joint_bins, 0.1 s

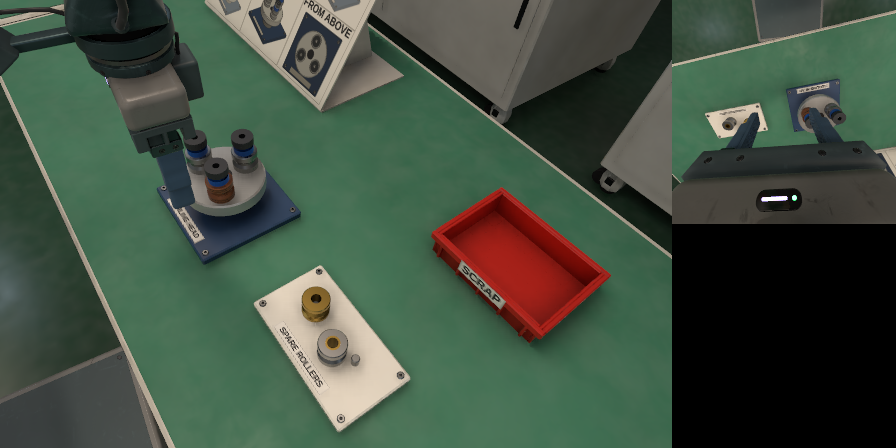R joints 10 5 1 121 0 54 -8, 429 -56 190, 0 0 -100, 0 100 0, 72. Torso joints 480. Base. Camera 398 -411 528, 33 51 -79, 87 -48 5

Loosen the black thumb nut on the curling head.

124 135 130 124 127 126 135 124 128 128 128 128
